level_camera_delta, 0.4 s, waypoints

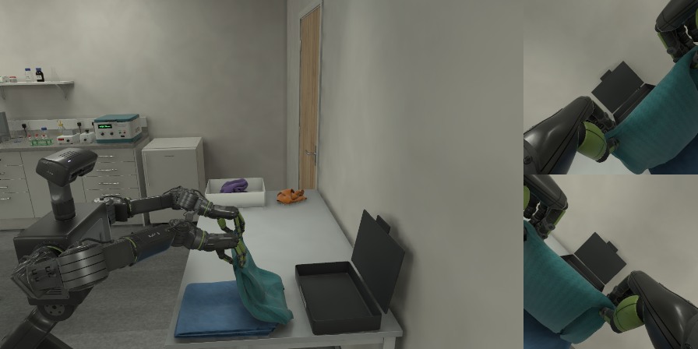R -82 593 988, 46 89 3, 86 -45 26, 1, tips 22 34 123, 22 52 126, 3 48 126, -13 47 122, -27 49 109. L -95 596 1186, 46 89 3, -89 45 10, 4, tips 12 -28 124, 21 -47 124, 2 -47 126, -13 -47 122, -27 -49 110. Base. Camera 852, -1 30 95, 100 2 0

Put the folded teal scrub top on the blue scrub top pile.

R382610489500499513499t498535482i496474487m503488493r500501500l500500500 L379606491500499512496t508460482i496520489m503512493r500500500l500500500
